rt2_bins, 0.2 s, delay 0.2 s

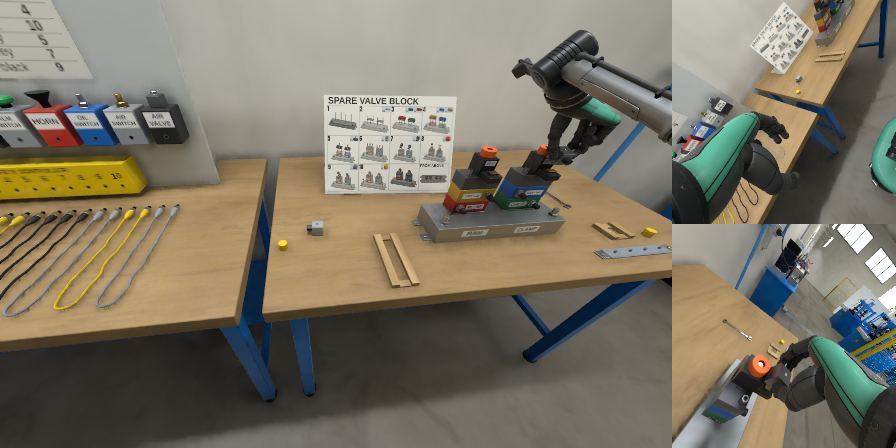R 623 -571 224, 1 -21 -98, 3 -98 21, 22, tips 17 31 123, 24 68 125, 7 67 126, -10 43 56, -22 42 51. L 267 330 303, -1 0 -100, -86 50 1, 55, tips 15 -12 124, 24 -81 125, 6 -82 126, -9 -40 66, -22 -39 59. Base. Camera 182 -9 429, 76 -10 -65, -11 -99 2

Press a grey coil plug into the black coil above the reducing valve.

0 128 128 124 128 128 128 237 128 128 128 128 128 128 128 128 128 128 128 128 128 128 128 128 128 128 128 128 128 110 128 128 128 128 128 128 128 128 128 128 128 128 128 128 128 128 128 128
